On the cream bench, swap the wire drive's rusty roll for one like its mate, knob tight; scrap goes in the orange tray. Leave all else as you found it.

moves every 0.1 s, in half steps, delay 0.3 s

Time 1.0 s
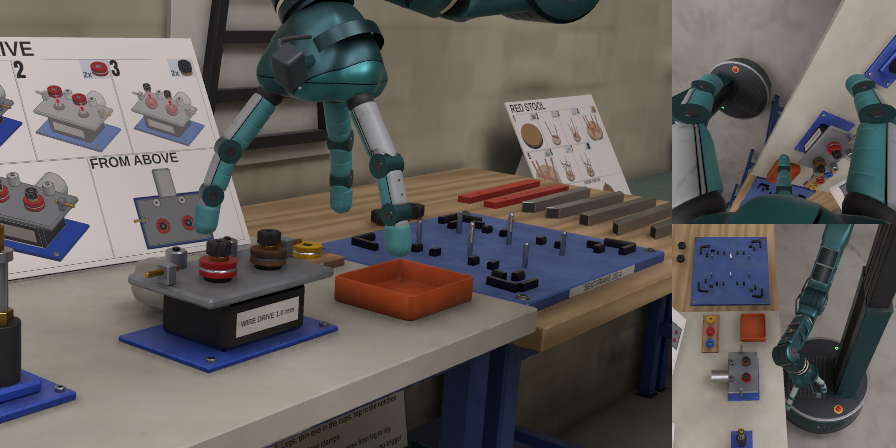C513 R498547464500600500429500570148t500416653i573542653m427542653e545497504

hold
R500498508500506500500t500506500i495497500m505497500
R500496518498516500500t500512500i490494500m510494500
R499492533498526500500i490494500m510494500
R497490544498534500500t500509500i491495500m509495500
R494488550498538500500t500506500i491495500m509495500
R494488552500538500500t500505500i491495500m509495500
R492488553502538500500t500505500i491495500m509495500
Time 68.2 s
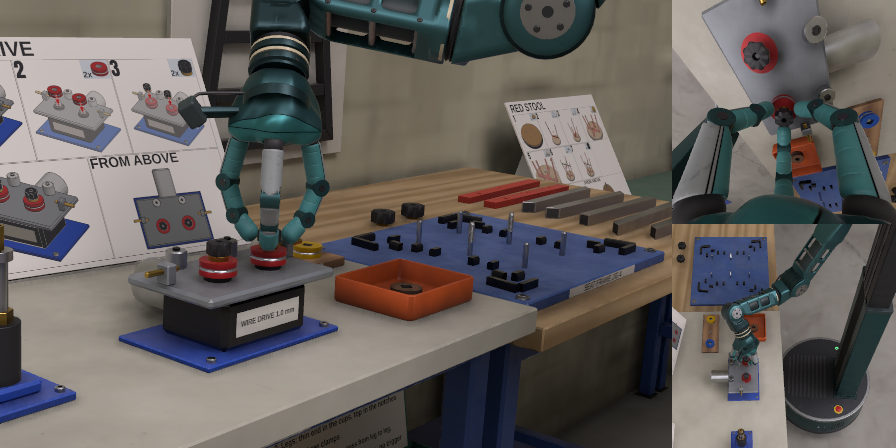C513 R487565528499600500489500599027t500478652i519511652m481511652e552507535

R500500500502498500500t500504500i498499500m500500499
R500500500502508500500t500503498i495497497m506497497
R500500500500520500500t500511494i485491491m516491491
R500500502500556500500t500514492i480489488m521488488
R500500502500594500500
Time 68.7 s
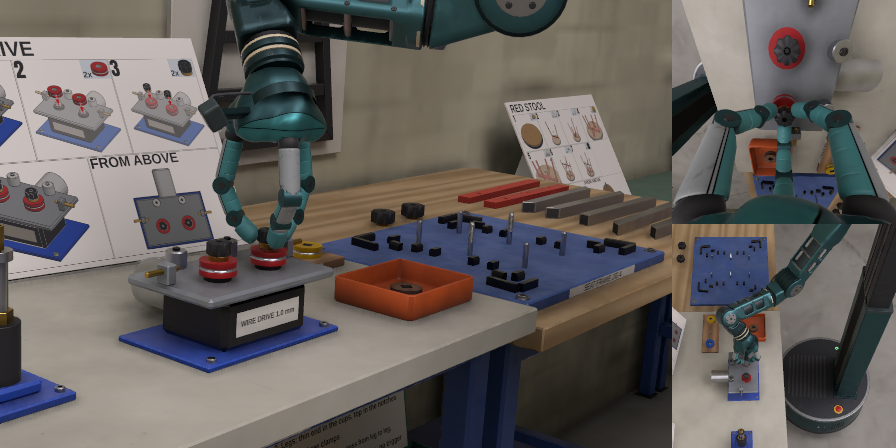C513 R487564528500600500462500593020t500483653i516509653m483510653e545502536

R500498502500614500500m518489489
R500498500500618502500t500515492i479488487m520488487
R500498500500618502500t500517491i477487485m523487485
R500498500500618502500t500519490i474485483m525486483
R500498500500618502500
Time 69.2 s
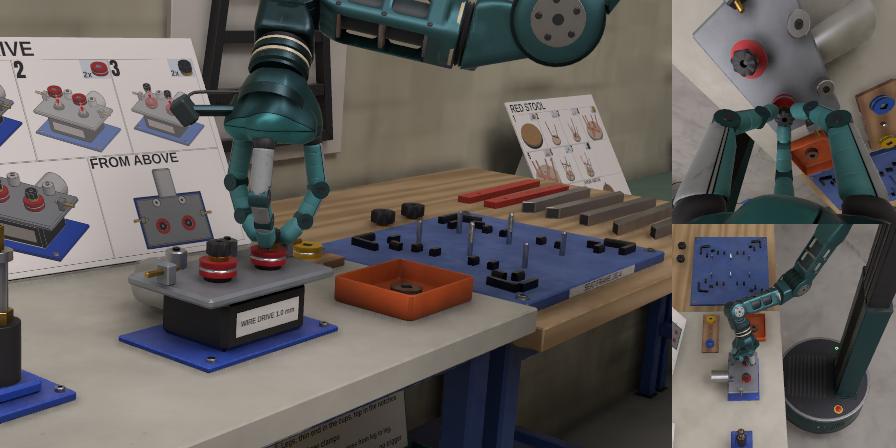C513 R487565528501600500528500596017t500484651i515509652m486508652e555509535

R502498500500612502500t500514493i480488488m519489488
R502498502500578502500t500505498i493496497m507496497
R500498502502540502500t500499500i501500500m499500500
R502498502502508500500t500499500m499501500
R502500500502484500500t500498500i501501500m499501500
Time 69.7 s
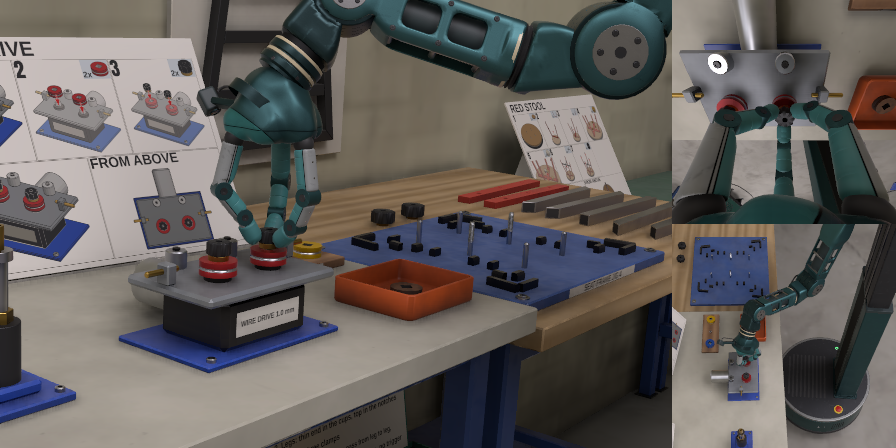C513 R486565528500600499596500528017t500484651i515509652m486508652e568515530

R502502502500444500500t500498499i502501499m499501499
R502502502500408500500t500496500i504502500m495503500
R500500502500388500500t500494500i504502500
R498498500500382500500t500494501
R498498500500382500500t500497500
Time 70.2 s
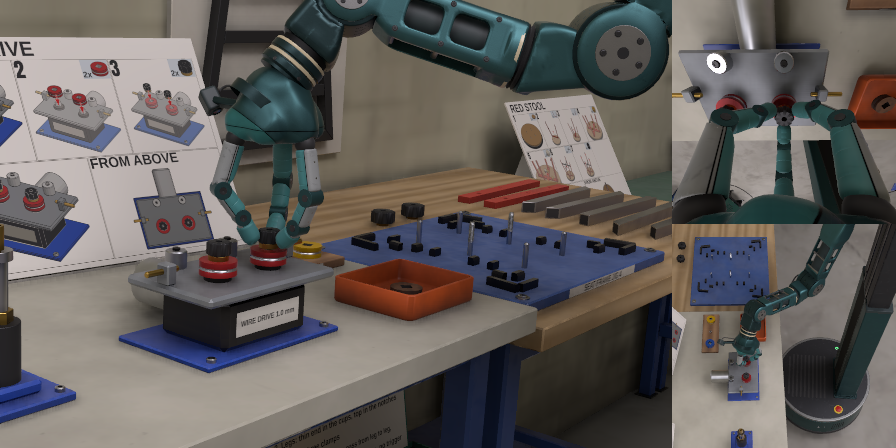C513 R487565528500600500590500543023t500480652i518510652m483510652e569515530

R498498500500382498500t500502500i498499500m502499500
R498500500500382498500t500504500i496498500m504498500
R498500500498388498500
R500500500498420498500t500504500i496498500m504498500
R500498498500458498500t500504500i496498500m504498500
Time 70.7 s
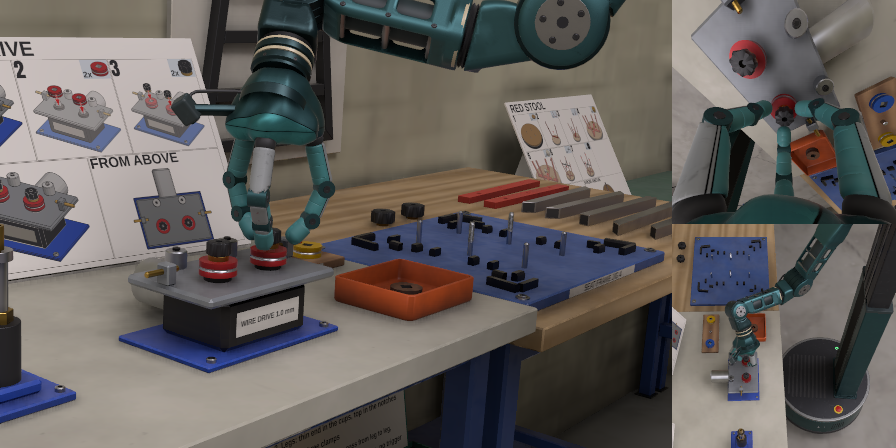C513 R487564528500600501510499600031t500476652i520512652m480512652e556509535

Rt500504500i496498500m504498500
R500498500500500500500t500504501i499500500m500500499
R502500500500508500500t500504500m500500499
R502502500500520500500t500501500i497498499m503498499
R500502502500556500500t500507496i486492493m513492494
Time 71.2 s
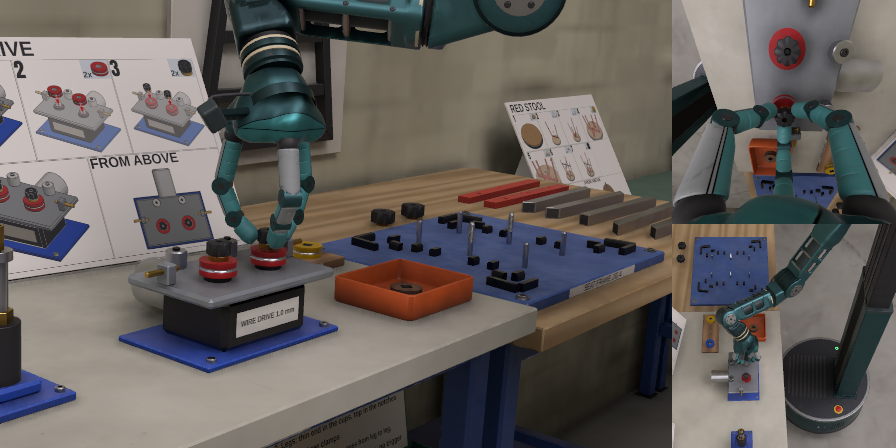C513 R487564528500600500462500592021t500482652i517510653m483510653e545502536

R498500502500592500500t500515491i477487486m523487487
R500500502500614500500t500520488i472484481m528484482
R500500500500618502500
R502500502502618502500m526485483
R502498502500618502500m525486483
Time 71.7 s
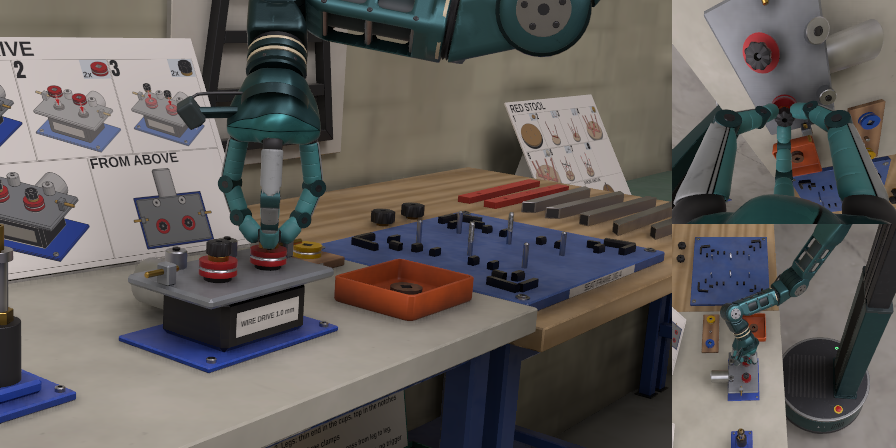C513 R487565528501600500507500600017t500484652i515509652m485509652e551506536

R502500502500618500500
R502500502500610500500t500514492i479488487m519489488
R502498502500578502500t500505498i492496497m507496497
R502498502502540502500t500499500i501500500m499500500
R502500502502508500500t500499500
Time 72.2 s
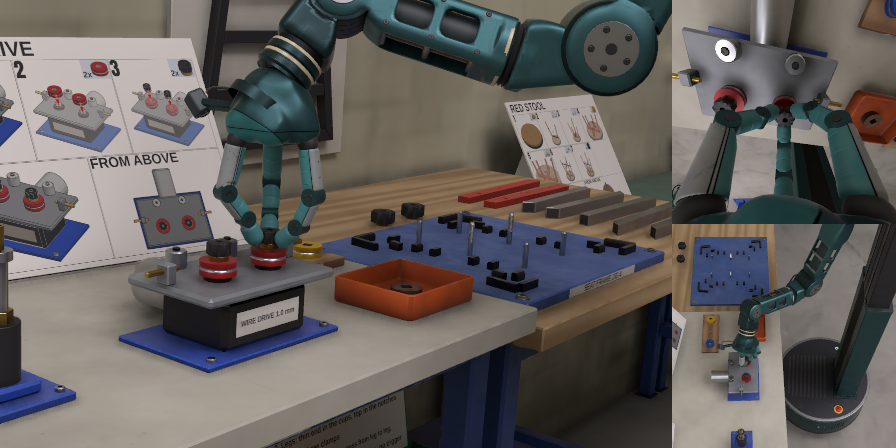C513 R486565528501600499590500544016t500485651i515509652m486508652e567515531

R502500502502484500500t500499500i501501500m499501500
R502500502500444500500t500498499i502501499m499501499
R502500502500406500500t500495500i505503500m495503500
R500500500500386500500t500493500
R498500500500382500500t500493500i503502500
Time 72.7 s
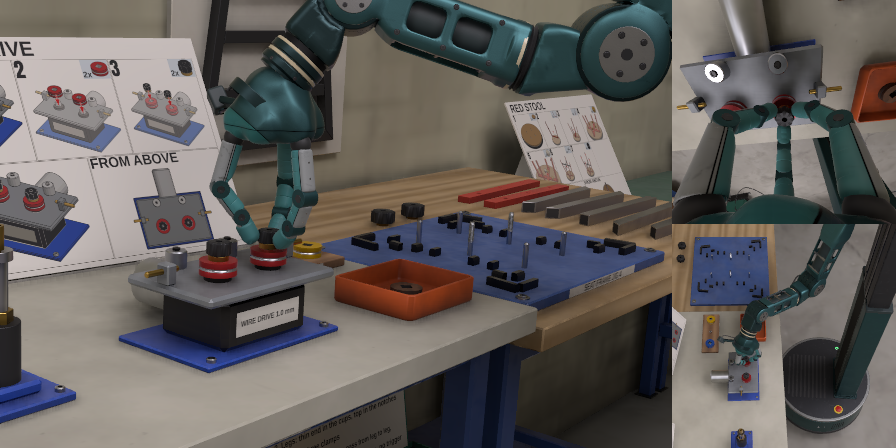C513 R487565528500600500596500527022t500482652i517510653m484509653e569516530

R498500500500382500500t500497500
R498500500500382498500t500502501i497498500m503498500
R498500500500382498500i496497500m504497500
R498498500498390498500t500504500
R500498500498430498500t500506500i495497500m505497500
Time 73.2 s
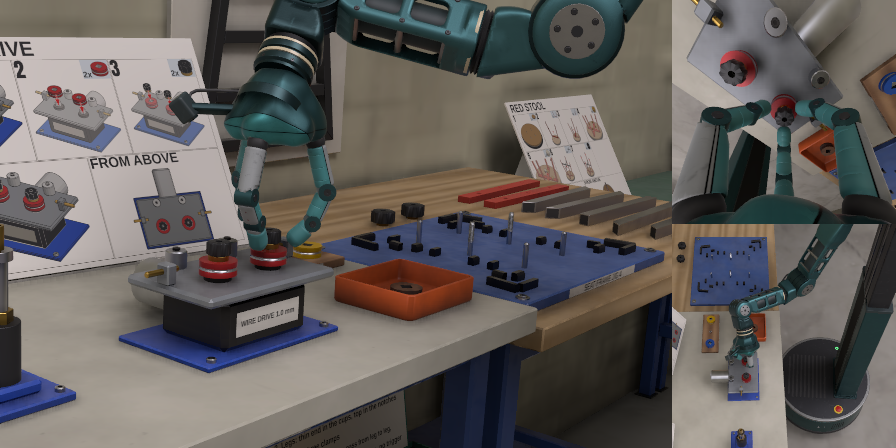C513 R487565528499600501529500596033t500474652i521512652m479512653e559511534

R500498500500472500500t500506500i495497500m505497500
Rt500505500i495497500m501500500
R502500500500500500500t500506500i500500499
R500500500500508498500t500505498i493496496m508496496
R500502500500548498500t500510495i484491491m517490491
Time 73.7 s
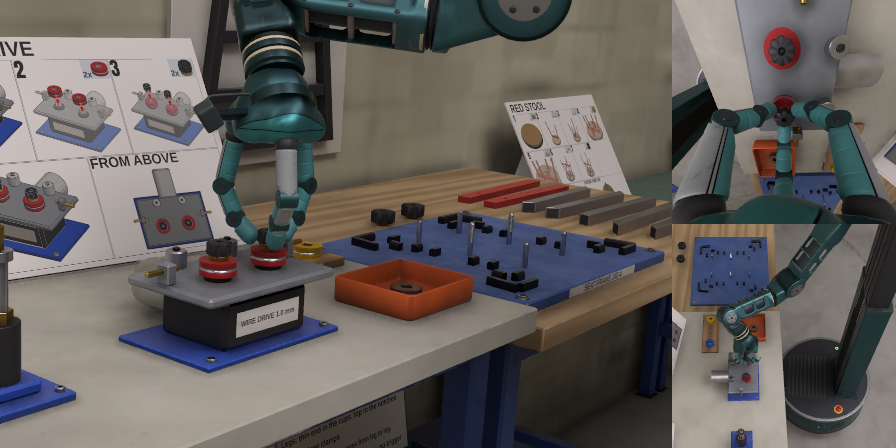C513 R487565528500600500467500594021t500481653i516509653m484509653e546503536

R500502500500590500500t500512493i480489489m520489489
R500500500500612502500t500514492i479488488m521488488
R500500500500618502500t500516491i477487486m523487486
R500500500500618500500t500518490i475486484m525486484
R500500500500618500500t500520489i472485482m527485482
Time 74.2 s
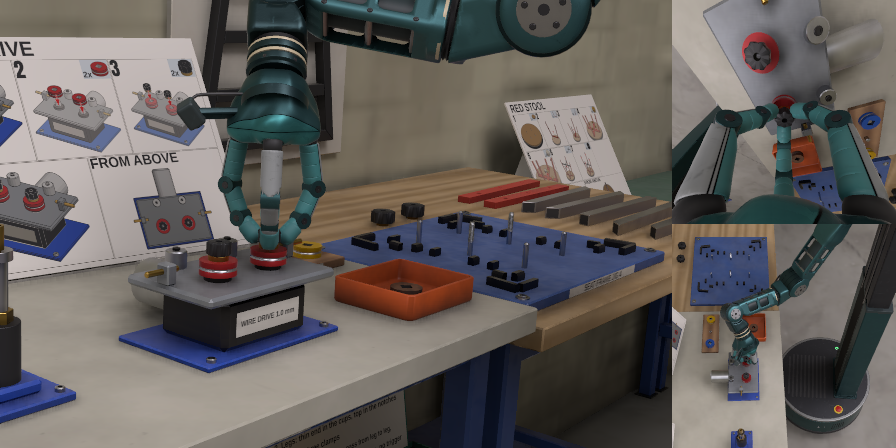C513 R487565528500600500508500600017t500484652i515509652m485509652e551506536

R500500500500618502500i472484481
R502498500502612502500t500515492i478488487m521488487
R500498500500578502500t500505498i492496497m508496497
R500498500500540502500t500499500i501500500m499500500
R502498500500508502500t500498500m499501500
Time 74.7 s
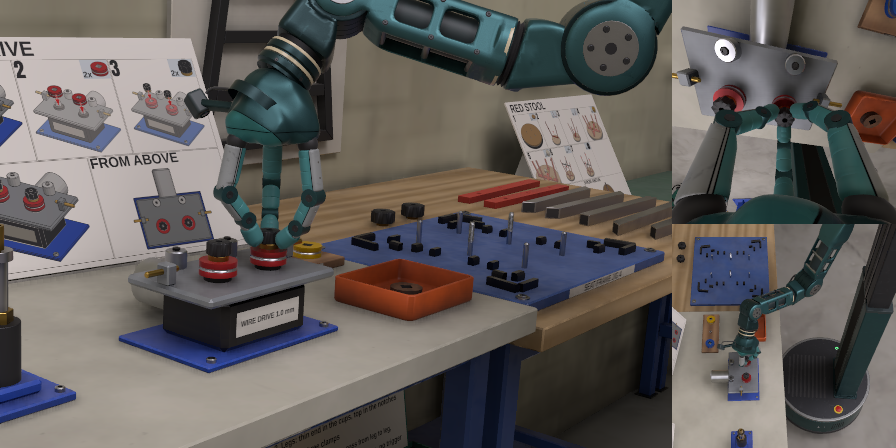C513 R486565528500600500590500544017t500484652i515509652m486508652e567515531

R502500500500484500500i501501499m499501499
R502500502500444498500t500498499i501501499m498501499
R502500502502406498500t500495500i504503500m495503500
R500500502500386500500t500493500m495503500
R500500500498384500500t500493500
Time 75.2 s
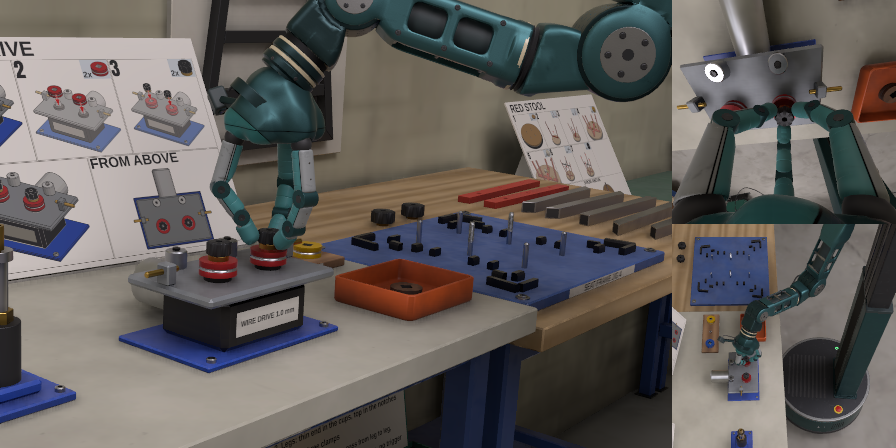C513 R487565528500600500596500527022t500481652i517510653m484510653e570516530

R498500500498382500500t500498500
R498500498500382500500t500503500i497498499m503499500
R498500500500382500500i495497499m504498500
R500498500500388498500t500504500
R500498500500420498500t500504500i496498500m504498500
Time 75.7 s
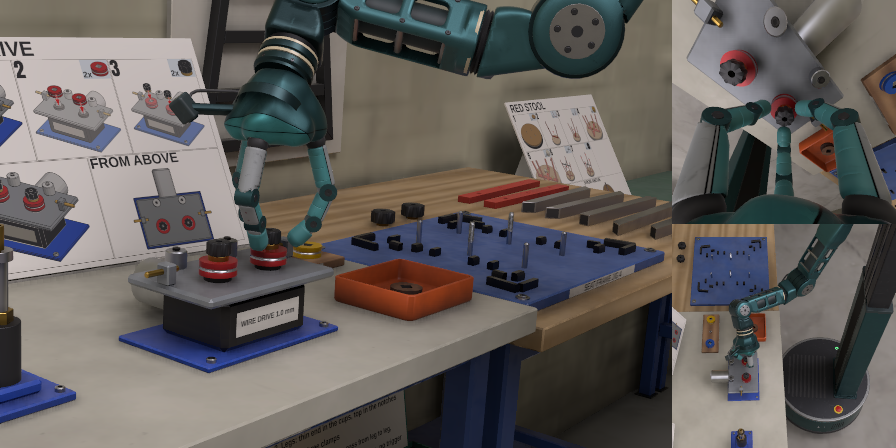C513 R487565528499600500530500596033t500474652i521512653m479512652e559511534

R500498498500458498500t500504500i496498500m504498500
Rt500504500i501500500m504498500
R502500500500500500500t500504501m500500499
R502500500500508500500t500504500m500500499
R500500500500520500500t500502500
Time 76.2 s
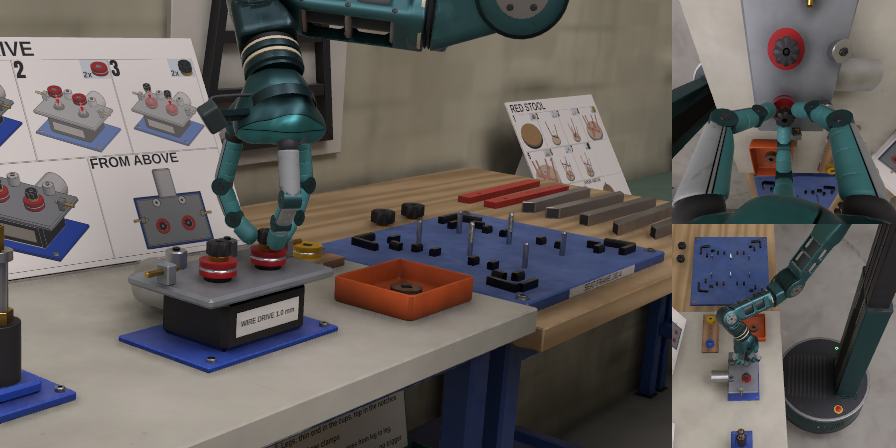C513 R487565528500600500462500592022t500481652i517510653m483510653e546502536

R498502502500556500500t500506496i489493495m512493495
R498502502500594500500t500514492i479488488m522488488
R500500502500614500500t500520488i474485483m528484482
R500498502500618502500m526485483
R500498502500618502500m525486484
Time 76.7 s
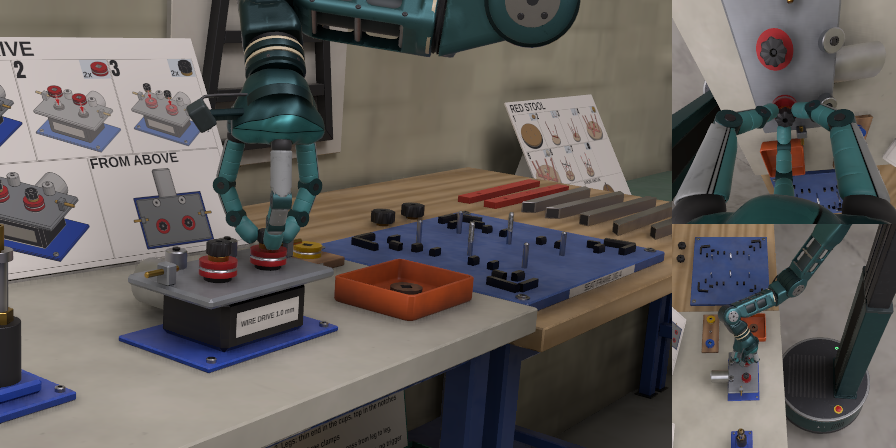C513 R487565528500600500487500599019t500484652i516509652m485509652e548504536

R500498502500618502500
R500498502500618500500
R502498502500610502500t500515493i481489489m519489489
R502498502502578502500t500505498i493496497m507496497
R502498502502542502500t500499500i501500500m499500500
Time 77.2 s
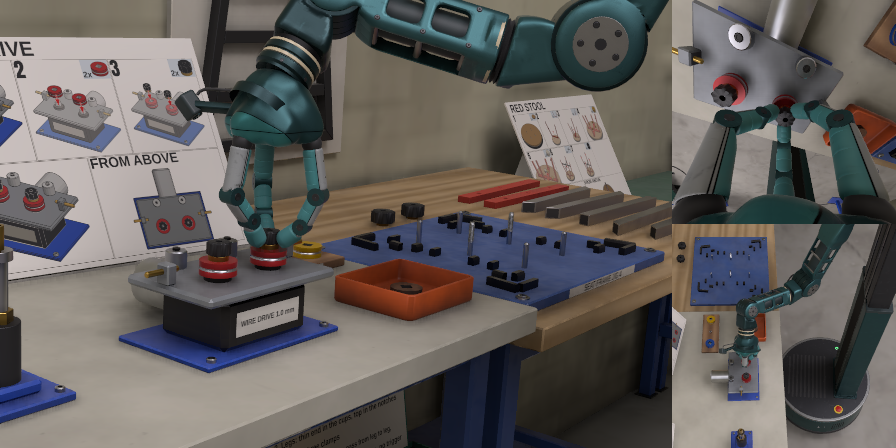C513 R486565527500600500579500561016t500485651i516509651m486508651e565514532

R502500502502508500500t500499500
R502500502502484500500t500498499i501501499m499501499
R502500502502444500500t500498499i502501499m498501499
R500500502500406500500t500496500i504502500m495503500
R498500502500386498500t500495501i504502501
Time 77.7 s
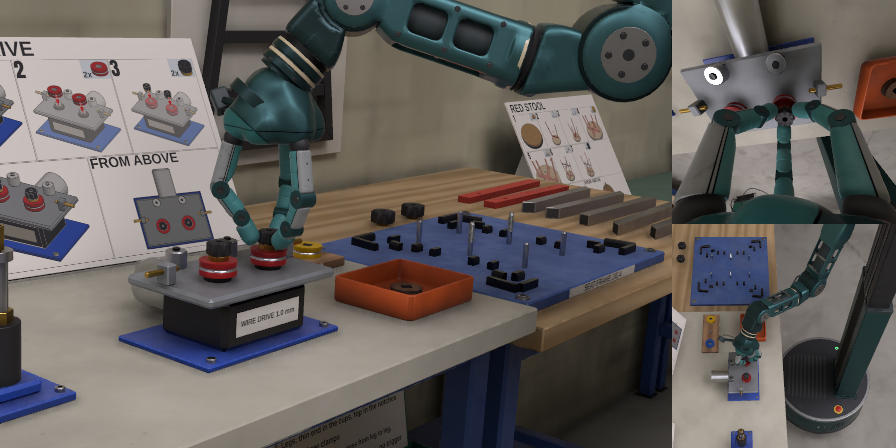C513 R486565528500600500598500520021t500482652i517510652m484509652e570516529

R498500502500382500500t500494501
R498500502498382500500t500497501
R498500500498382498500t500503500i498499500m502499500
R498498500500382498500t500505500i496498500m504498500
R500498498500388500500t500506500
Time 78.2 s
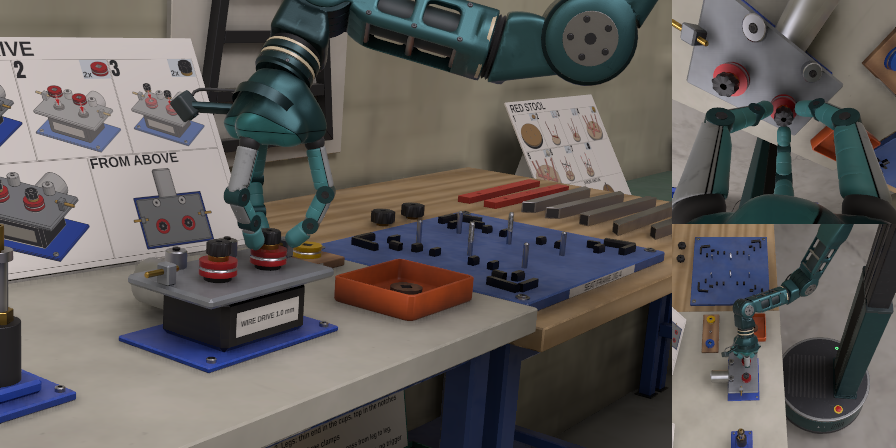C513 R487565528500600501549500587032t500475652i521512652m480512652e562513533

R500498498500420500500t500505500i496498500m504498500
R500498498500458498500t500505500i496498500m504498500
Rt500505500i496498500m499500500
R500500500500500500500t500501500i499500500m501499500
R500502500500508500500t500508496i490494494m512493494
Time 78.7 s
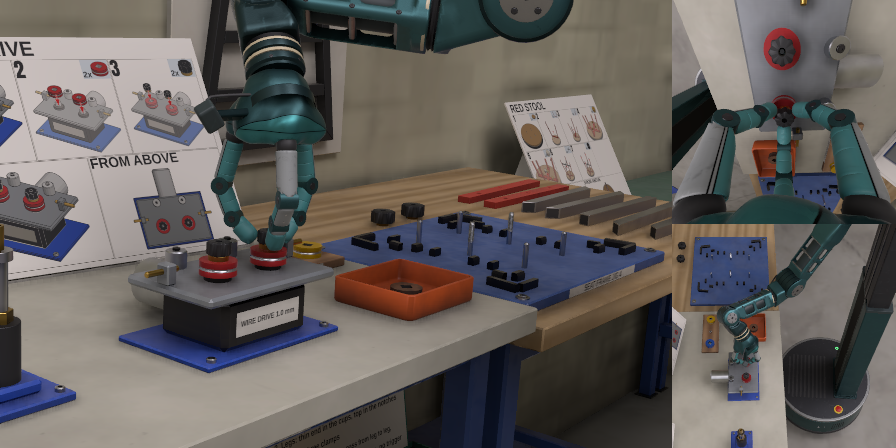C513 R487565528499600500464500593022t500482653i517510652m483510652e547503536

R500502502500520500500t500514492i482490489m520488489
R500500502500556500500t500515492i481489489m520488488
R500500500500594500500
R500500500500614500500i483490490
R500500500500616500500t500516491i480489488m521488487
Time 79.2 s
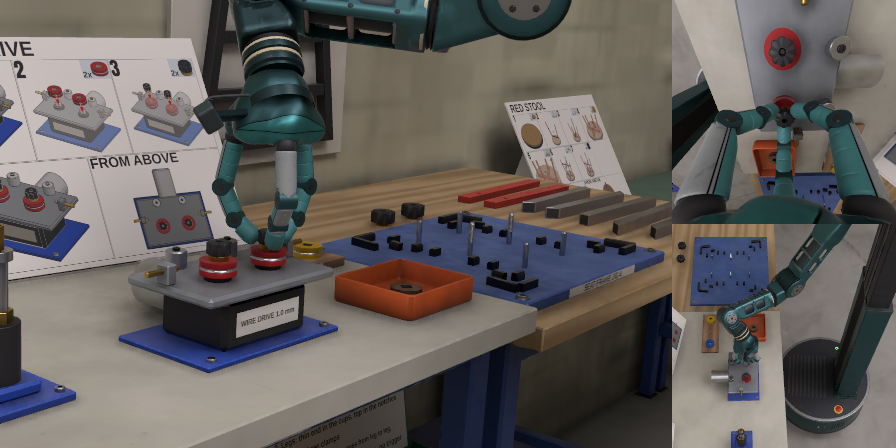C513 R487565528500600500471500596018t500484652i515509652m484509652e546503536

R502500500500616502500t500518490i478488486m523487485
R502500500500618502500t500520489i476486484m525485483
R502498500500618500500
R502498500500610500500t500515492i481489489m519489488
R502498500500578502500t500505498i493496497m507496497
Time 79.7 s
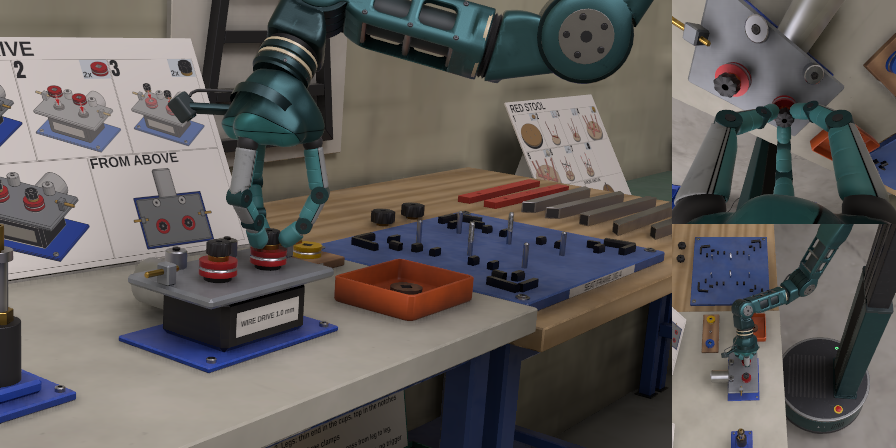C513 R486565528500600500565500576017t500484652i515509652m485509652e561512534

R502498500502542502500t500499500i501500500m499500500
R502500500502510500500t500499500m499501500
R502500500502484500500t500498500i501501500m499501500
R502500500500442500500t500498499i502501499m498501499
R502502500500406500500t500494500i504503500m496503500
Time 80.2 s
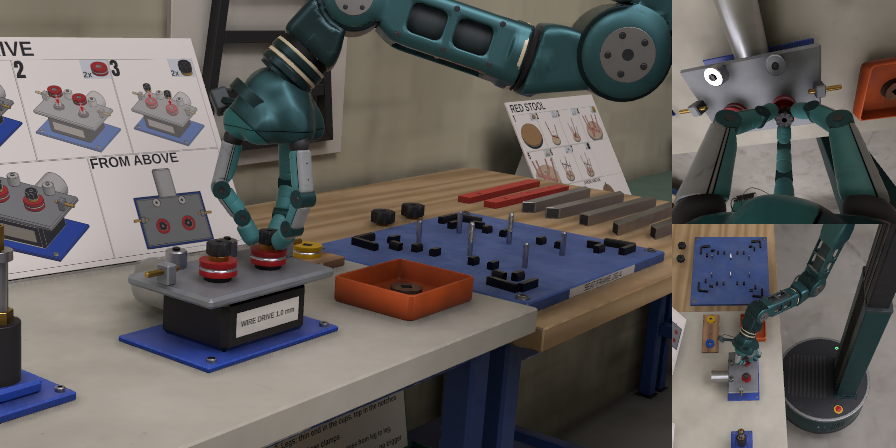C513 R486565528500600500598500518020t500483653i516509652m484509652e569516529

R500500500500386500500t500494499i505503500
R500500500500382500500t500495500
R498500500500382500500t500498500i501501500
R498500502500382498500t500502500i498499500m502499500
R498500502500382498500t500504500i496498500m504498500
